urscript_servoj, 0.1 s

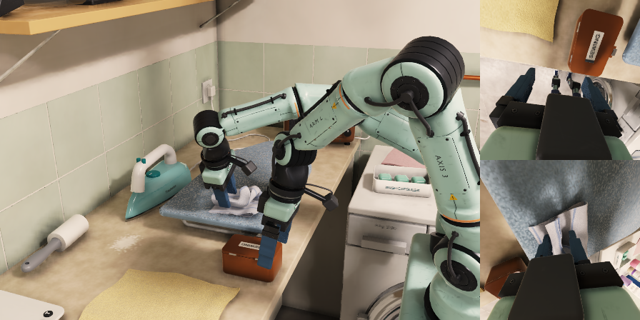R joints -28 58 -14 53 -31 84 28, 525 -81 101, 0 -41 -91, 0 -91 41, 36. L joints -28 12 -11 125 -33 41 40, 340 119 103, 17 1 -99, 0 -100 -1, 94. Torso joints 337. Camera 64 986 654, 35 -86 -37, -93 -37 -1
servoj([-0.4949, 1.0180, -0.2395, 0.9174, -0.5487, 1.4642, 0.4811]) # right
rq_move(158) # right
servoj([-0.4911, 0.2020, -0.1916, 2.1780, -0.5845, 0.7120, 0.6996]) # left
rq_move(1) # left
set_torso([0.337])

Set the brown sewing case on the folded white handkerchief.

servoj([-0.4349, 0.9514, -0.1535, 0.9620, -0.4365, 1.3792, 0.4524]) # right
